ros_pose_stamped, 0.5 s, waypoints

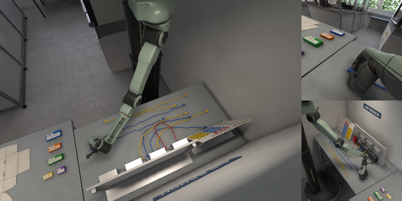R 377 -621 858, 14 -38 -91, -97 -24 -5, 0, tips 22 44 127, 24 69 130, 8 53 86, -13 48 76. Base. Camera 731 -271 1968, -46 16 -87, 36 93 -1
pose: {position: {x: 0.3775, y: -0.6211, z: 0.8577}, orientation: {x: 0.769, y: -0.605, z: 0.178, w: 0.109}}
gripper: {position: 0.0000}
thumb: {thumb_x: 0.0219, thumb_y: 0.0438, thumb_z: 0.1270}
index: {index_x: 0.0245, index_y: 0.0686, index_z: 0.1297}
middle: {middle_x: 0.0083, middle_y: 0.0526, middle_z: 0.0858}
ring: {ring_x: -0.0134, ring_y: 0.0485, ring_z: 0.0759}
base: {forward: 0.0000, left: 0.0000, turn_left: 0.000}

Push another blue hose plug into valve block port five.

pose: {position: {x: 0.3842, y: -0.6074, z: 0.8970}, orientation: {x: 0.813, y: -0.544, z: 0.188, w: 0.084}}
thumb: {thumb_x: 0.0245, thumb_y: 0.0559, thumb_z: 0.1217}
index: {index_x: 0.0274, index_y: 0.0564, index_z: 0.1234}
middle: {middle_x: 0.0082, middle_y: 0.0526, middle_z: 0.0782}
ring: {ring_x: -0.0134, ring_y: 0.0496, ring_z: 0.0702}
base: {forward: 0.0001, left: 0.0000, turn_left: 0.000}
